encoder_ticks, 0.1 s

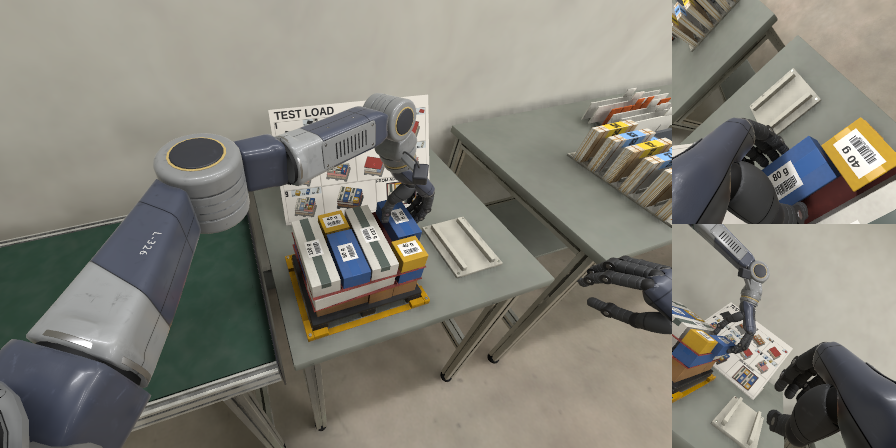R joints 92 27 -41 96 99 -87 -64, 424 -361 205, 56 44 -70, 55 43 71, 21, tips 15 28 124, 21 65 126, 4 64 125, -13 65 122, -27 67 110. L joints -6 90 -94 36 103 -69 -27, 602 -70 157, -11 25 -96, -38 88 28, 57, tips 15 -11 124, 21 -83 126, 4 -83 125, -13 -83 122, -27 -86 109. Torso joints 578. Base. Camera 113 8 640, 68 9 -73, 12 -99 0
3090,2350,1581,3145,3177,1054,1325,21,15,28,124,21,65,126,4,64,125,-13,65,122,-27,67,110,1980,3075,978,2453,3218,1265,1740,57,15,-11,124,21,-83,126,4,-83,125,-13,-83,122,-27,-86,109,578,0,0,2048

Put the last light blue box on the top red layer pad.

3090,2349,1581,3147,3177,1054,1326,21,15,29,124,21,65,126,4,64,125,-13,65,122,-27,67,110,1943,3081,971,2398,3213,1223,1728,57,15,-10,124,21,-82,126,4,-82,125,-12,-83,122,-27,-85,109,578,0,0,2048
